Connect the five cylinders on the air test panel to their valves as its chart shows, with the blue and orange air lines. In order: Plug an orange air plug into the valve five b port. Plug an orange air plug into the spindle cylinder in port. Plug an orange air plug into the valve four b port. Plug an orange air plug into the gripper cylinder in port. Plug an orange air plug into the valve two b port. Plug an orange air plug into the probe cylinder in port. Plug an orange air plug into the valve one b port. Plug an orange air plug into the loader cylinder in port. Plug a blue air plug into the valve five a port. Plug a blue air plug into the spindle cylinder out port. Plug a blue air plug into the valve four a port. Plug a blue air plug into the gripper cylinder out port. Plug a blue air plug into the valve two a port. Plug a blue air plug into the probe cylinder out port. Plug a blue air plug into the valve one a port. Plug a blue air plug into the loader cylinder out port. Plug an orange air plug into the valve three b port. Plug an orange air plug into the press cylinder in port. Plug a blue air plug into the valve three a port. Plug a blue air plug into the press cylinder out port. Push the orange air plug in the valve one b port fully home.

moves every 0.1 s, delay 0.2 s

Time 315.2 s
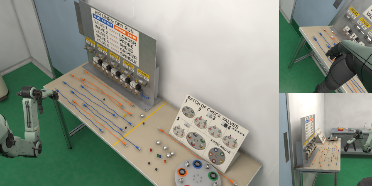C544 R347837568500600500533500594115t519487648i527625649m505626650r484626645e341849488

hold
B500500504
B500500514
B500500528
R498500500 B500500541
B500500550
B500500554
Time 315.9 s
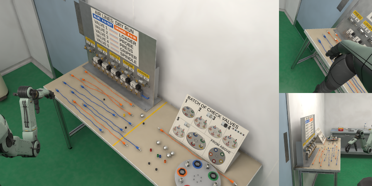C544 R336837569500600500526500597115t519487648i527625649m505626650r484626645e335849489

B500500555
B500500553
B500500546
B500500537
B500500524
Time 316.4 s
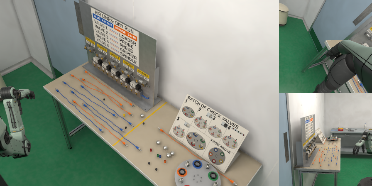C544 R306837566500600500506500600115t519487648i527625649m505626650r484626645e321849488

R501500500 B500500511
R502500500 B504500502
B511500499
B520500499
B528500499
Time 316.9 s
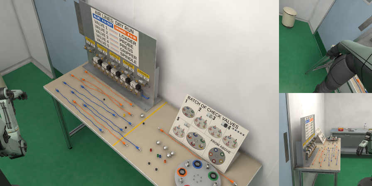C544 R299836567500600500501500600115t519487648i527625649m505626650r484626645e319849489

B535500499
B542500499
B548500500
B553500500
B557500500
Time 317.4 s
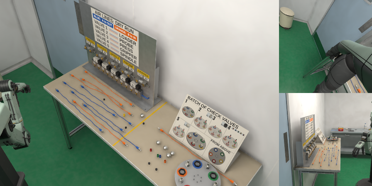C544 R300836587500600500502500600115t519487648i527625649m505626650r484626645e319849510

B560500499
B560500499
B561500500
B560500500
B558500500
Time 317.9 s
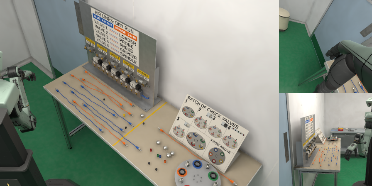C544 R301837621500600500502500600115t519487648i527625649m505626650r484626645e320849543

B554500499
B549500499
R500499499 B543500500
B537500500
B530500500
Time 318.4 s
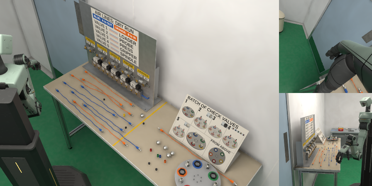C544 R301837647500600500502500600115t519487648i527625649m505626650r484626645e320849567

B522500500
B514500500
B506500499
B501500492
B499500478
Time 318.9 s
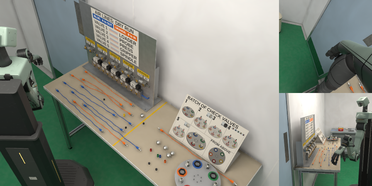C544 R302837661500600500502500600115t519487648i527625649m505626650r484626645e320849582

R501500500 B499500464
R502500501 B500500454
R502500500 B500500449
R501500500 B500500451
B500500459
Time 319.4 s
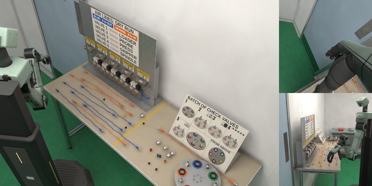C544 R323837663500600500516500599115t519487648i527625649m505626650r484626645e330849583

B500500470
R499500500 B500500485
R498500500
hold
hold
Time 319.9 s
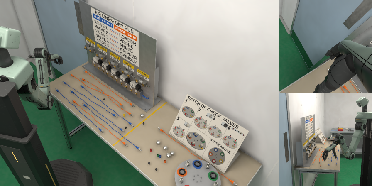C544 R337837664500600500525500597115t519487648i527625649m505626650r484626645e337849583

hold
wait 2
Ri498500500m500489500r500496501
Ri496500500m500459491r499473498
Ri494500499m501435465r501432476
Ri494500499m503442447r503430446
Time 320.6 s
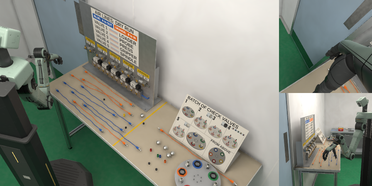C544 R336837664500600500525500597115t519487648i526625649m505619650r484624646e336849583

Rm501469455r504455439
Rm500493476r502488458
Rm501499490r500501486
Rm501499494r500500495
hold
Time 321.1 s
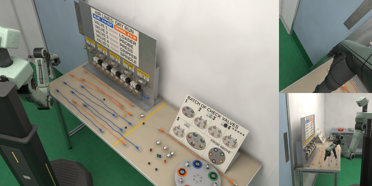C544 R336837664500600500525500597083t520487648i520625648m507554594r487548582e336849583

Rr500499498
hold
hold
hold
R501500500500497500500t500502501i500492502
R501500499500493500500t500505501i500488502
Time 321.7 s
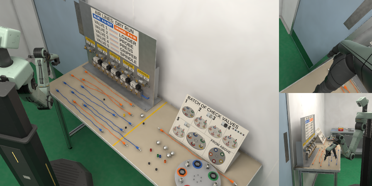C544 R336837664500600500525500597082t520487647i519625648m508552589r486548580e336849583

R502500499500490500500t500508501i500486501
R503500499500487500500t500510501i500488500
R503500498500485501500t500510501i500490500
R506500496500485501500t500507500i500490496
R520501488500495501500t500505499i500490491
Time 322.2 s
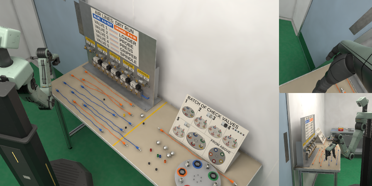C544 R337837663500600500504500600062t520498650i520606650m508552589r486548580e340849583

R532503480501506502500t499503498i501490485
R523503485501507502500t499506499i502491484
R508501495t500508500i502491490
Rt500509496i501496496
R499501501t501510488i500497499
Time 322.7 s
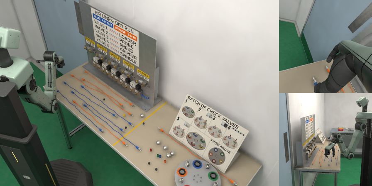C544 R347837657497600501505499600044t519507649i522589631m508552589r486548580e345852578

Rt502512482
Rt502510484i500499500
Rt500507495i500498499
Rt499505503i501493498m500500498r500500498
Rt500500498i500501500m499500500r501500500
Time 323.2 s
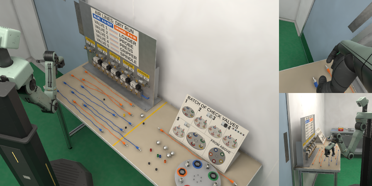C544 R347838657498600501505499600026t521524630i522586630m508552589r486548580e345852578

R502500499t501498499i500501501m500500501r500500501
R510501494502501501500t501500495i499505501r500500501
R519502488503503501500t501501498
R526503483504505502500
R531504480505506502500
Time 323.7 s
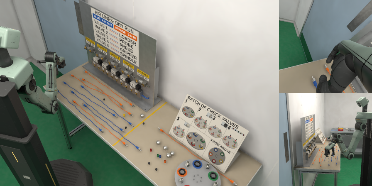C544 R351838655497600503507497600025t522525629i522587630m508552590r487548580e347853575

R536505477505506503500
R540505475504507503500
R541506474503508503500
R541506474502508502500
R541505474500508502500
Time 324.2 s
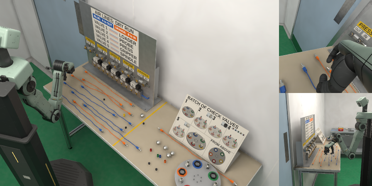C544 R371841642492599513520489597025t522526629i522587630m508552590r487548580e352858560

R541504474500509502500
R541504473500509502500
R540503473499510502500
R540502473499512501500
R540502474500512500500
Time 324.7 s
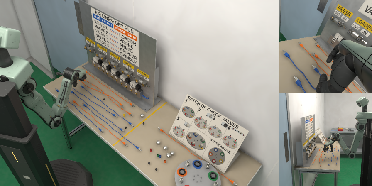C544 R394843628490598515536489592025t522526629i522587630m508552590r487548580e357859552

R540502473501512500500
R540501472502513499500
R540500472502513499500
R539500473501512500500
R540500473500512500500
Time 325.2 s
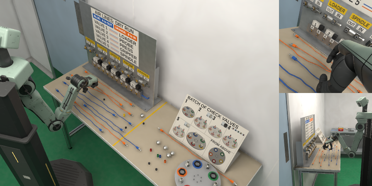C544 R416843612493598521557487581025t522526629i522587630m508552590r487548580e360859546

R541500473499511501500
R540501473498511503500
R539500474497510503500
R537500476496509504500
R533500478496509505500
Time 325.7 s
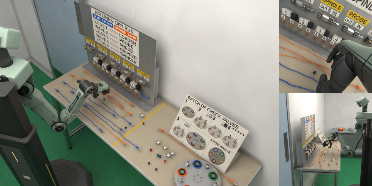C544 R438844597493597521573491568025t522526629i522587630m508552590r487548580e370857544

R529500481496507504500
R523499484497505503500
R512499492498503502500
hold
R500500501
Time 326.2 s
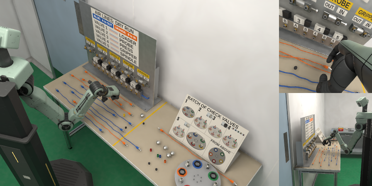C544 R452844588487598517581500559025t522526629i522587630m508552590r487548580e381852544

hold
R502500498
R510501492500501499500
R519502487500502499500
R525503483501502499500
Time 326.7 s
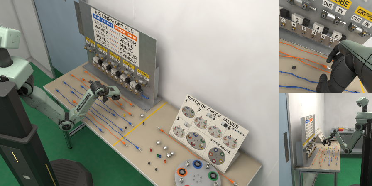C544 R454844587488598517581500559025t522526629i522587630m508552590r487548580e382852543

R530504479501503499500
R535504475500503499500
R538504473499503499500
R540504473499503499500
R539505473499503499500
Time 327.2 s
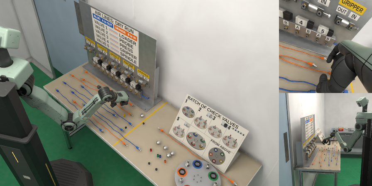C544 R471846575489598518584499555025t522526629i522587630m508552590r487548580e390848538

R539505473499503499500
R539504473499503499500
R540504473499503499500
R540504473499503499500
R540504472499504498500
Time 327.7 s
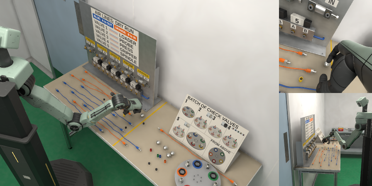C544 R493849560490598517586500551025t522526629i522587630m508552590r487548580e403840532

R539504472499504498500
R539505473499503499500
R539506474499503499500
R539509477499503498500
R537511479499503498500
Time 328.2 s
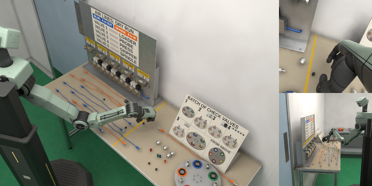C544 R515852544491598517589501546025t522526629i522587630m508552590r487548580e416827526

R532513484499503498500
R527515489
R520515493499502498500
R514512496
R508507499
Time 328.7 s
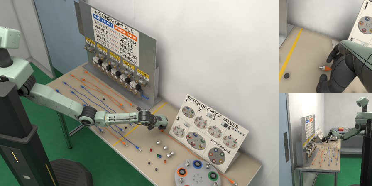C544 R532859536492598516591500542025t522526629i522587630m508552590r487548580e426812522

hold
hold
hold
R500500500500500500500
R502501500
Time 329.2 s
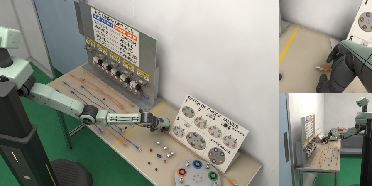C544 R534861536493599516591499542025t522526629i522587630m508552590r487548580e427811522

R503503500
R503504501
R503505501
R503505500500499500500
R503504500
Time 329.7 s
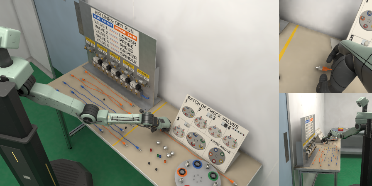C544 R535863536493599516591500542025t522526629i522587630m508552590r487548580e429808522

R503503500
R502505501500500500500
R501505501
R500505500
R500505500
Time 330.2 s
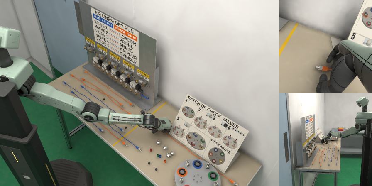C544 R537866536493598516590500543025t522526629i522587630m508552590r487548580e431804522

R500506500
R500505500
R500505500
R500505500
R500505500
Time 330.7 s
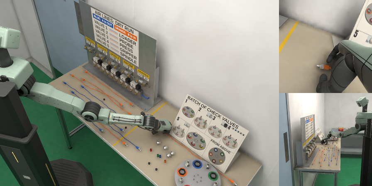C544 R537869536493598516590500543025t522526629i522587630m508552590r487548580e431803522

R499506500
R499504500
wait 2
Rt500502501i500498501
Rt500505501i501496501
hold
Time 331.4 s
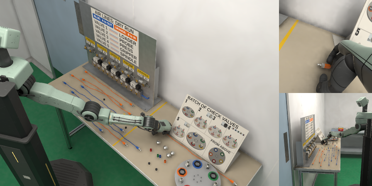C544 R537870536493598516590500543024t522526628i522587630m508552590r487548580e431803522

Rt500504500i501495500
Ri500495500
Ri500495500
Rt499503500i500495500
R500504500i501495500
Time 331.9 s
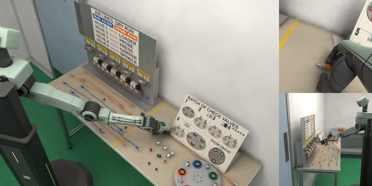C544 R537870536493598516591500543017t523530628i523580630m508552590r487548580e431803521

Rt500504500i501495500
Rt500504500i501495500
Rt500504500i500495500
Rt500504500i500495500
Rt499504501i500496501
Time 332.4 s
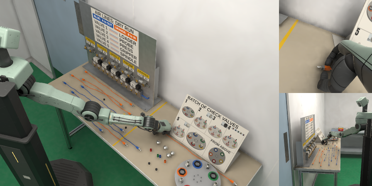C544 R537870536493598516591500542009t523534628i524573630m508552590r487548580e431802521

Rt499504501i500496501
Ri501495500
Rt500503499i501496498m500500499
Rt501510495i502490494m500500497r500500497
Rt502517492i503485490m500499496r500500496
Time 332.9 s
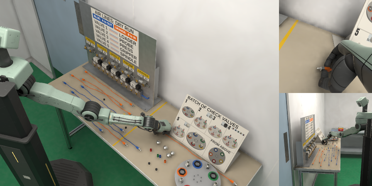C544 R537870536493598516591499542004t522537629i525569631m508552590r487548580e431802521

R499502501t502515493i503487492m500500496
R499499501t501513495i502488494m500500496r500500496
R499496501m500500496
R498490502t502512495m500500496r500500497
R496487503i502489494m500500496r500501497
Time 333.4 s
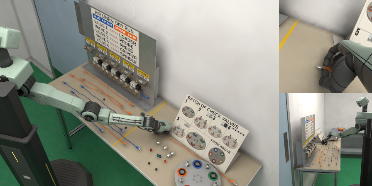C544 R537869536493598516590500543000t522540628i525567630m508552583r487548574e431804522

R497486503m500500496r500501497
R497489502m500500496r500501497
R499494501m500501497r500501497
hold
Rt502514494i503486493m500502499r500501498
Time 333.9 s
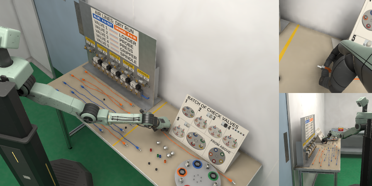C544 R535864537493599516591500542000t523540628i525567630m508552577r487550569e429808522

Rm500501499r500502499
hold
hold
R500497500
R500493500e500494500
